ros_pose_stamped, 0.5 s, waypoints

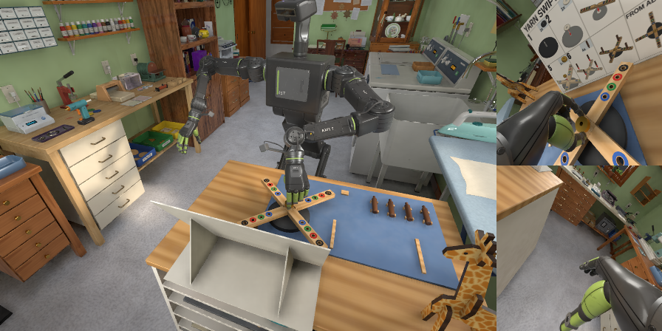R 396 -415 862, 0 0 -100, 100 0 0, 96, tips 15 -12 123, 21 106 124, 4 106 125, -13 107 122, -28 104 102. L 584 227 917, 0 0 -100, -85 -53 0, 13, tips 8 -27 124, 21 -68 125, 7 -44 69, -10 -42 62, -21 -40 55. Base. Camera 1193 465 1503, -69 -46 -56, -54 84 -3
right_pose: {position: {x: 0.3956, y: -0.4154, z: 0.8621}, orientation: {x: -0.707, y: -0.707, z: 0.000, w: 0.001}}
right_gripper: {position: 0.0960}
right_thumb: {thumb_x: 0.0149, thumb_y: -0.0121, thumb_z: 0.1231}
right_index: {index_x: 0.0211, index_y: 0.1057, index_z: 0.1242}
right_middle: {middle_x: 0.0039, middle_y: 0.1063, middle_z: 0.1253}
right_ring: {ring_x: -0.0125, ring_y: 0.1067, ring_z: 0.1216}
right_little: {little_x: -0.0281, little_y: 0.1044, little_z: 0.1022}
left_pose: {position: {x: 0.5844, y: 0.2275, z: 0.9166}, orientation: {x: 0.874, y: -0.486, z: 0.000, w: 0.001}}
left_gripper: {position: 0.0135}
left_thumb: {thumb_x: 0.0084, thumb_y: -0.0275, thumb_z: 0.1242}
left_index: {index_x: 0.0208, index_y: -0.0675, index_z: 0.1253}
left_middle: {middle_x: 0.0066, middle_y: -0.0444, middle_z: 0.0688}
left_ring: {ring_x: -0.0098, ring_y: -0.0420, ring_z: 0.0620}
left_little: {little_x: -0.0212, little_y: -0.0405, little_z: 0.0554}
base: {forward: 0.0000, left: 0.0000, turn_left: 0.000}

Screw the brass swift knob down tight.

right_pose: {position: {x: 0.3957, y: -0.4154, z: 0.8621}, orientation: {x: -0.707, y: -0.707, z: 0.000, w: 0.001}}
right_thumb: {thumb_x: 0.0149, thumb_y: -0.0120, thumb_z: 0.1231}
left_pose: {position: {x: 0.5844, y: 0.2278, z: 0.9165}, orientation: {x: 0.874, y: -0.486, z: 0.000, w: 0.001}}
left_gripper: {position: 0.0177}
left_thumb: {thumb_x: 0.0049, thumb_y: -0.0246, thumb_z: 0.1244}
left_index: {index_x: 0.0246, index_y: -0.0710, index_z: 0.1254}
left_middle: {middle_x: 0.0066, middle_y: -0.0452, middle_z: 0.0685}
left_ring: {ring_x: -0.0098, ring_y: -0.0419, ring_z: 0.0622}
left_little: {little_x: -0.0209, little_y: -0.0405, little_z: 0.0554}
base: {forward: 0.0000, left: 0.0001, turn_left: 0.000}
